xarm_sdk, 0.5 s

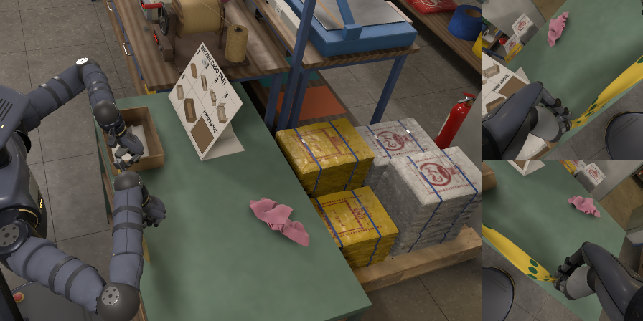R 398 -158 1068, -30 0 -95, 95 14 -29, 0, tips 14 33 125, 21 48 125, 5 47 125, -10 43 56, -22 42 51. L 397 77 1068, -29 0 -96, -95 13 29, 0, tips 15 -31 123, 23 -43 123, 6 -43 123, -10 -43 56, -22 -42 51. Base. Camera 226 -1038 2270, 32 62 -72, 93 -36 11
right.set_servo_cartesian([398.0, -157.9, 1068.2, -162.9, -2.6, 97.5])
right.set_gripper_position(0)
right.move_thumb(13.9, 32.5, 124.7)
right.move_index(21.1, 48.2, 124.8)
right.move_middle(4.9, 46.5, 125.2)
right.move_ring(-10.4, 42.9, 55.7)
right.move_little(-21.9, 41.6, 51.1)
left.set_servo_cartesian([397.3, 76.6, 1068.1, 163.3, -2.0, -97.5])
left.set_gripper_position(0)
left.move_thumb(14.9, -31.2, 123.2)
left.move_index(23.1, -43.2, 123.1)
left.move_middle(5.8, -43.1, 123.3)
left.move_ring(-10.4, -43.1, 55.7)
left.move_little(-22.0, -41.7, 50.9)
base.move(0.0, 0.0, 0.0)

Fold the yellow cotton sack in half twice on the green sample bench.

right.set_servo_cartesian([306.3, -158.1, 1061.8, -149.3, -4.0, 96.6])
right.move_thumb(17.6, 59.0, 114.7)
right.move_index(19.5, 35.8, 118.9)
right.move_middle(5.0, 36.0, 119.1)
right.move_ring(-10.6, 43.2, 55.5)
right.move_little(-21.5, 41.5, 51.1)
left.set_servo_cartesian([305.3, 76.0, 1061.2, 149.6, -3.7, -96.7])
left.move_thumb(16.9, -49.6, 117.0)
left.move_index(19.9, -36.3, 120.4)
left.move_middle(4.7, -36.1, 119.0)
left.move_ring(-10.7, -43.5, 55.5)
left.move_little(-21.6, -41.7, 50.9)
